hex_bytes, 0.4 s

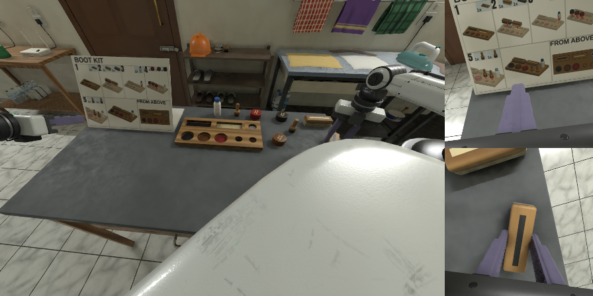R 454 439 420, 0 100 0, 87 0 -49, 39. L -499 320 415, 8 54 84, 100 0 -9, 0. Base. Head -40 49. Camera 1273, 0 75 66, 100 0 0

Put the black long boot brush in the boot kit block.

7EF7FD799800800800FF0800800800800800800FFF800800800800800
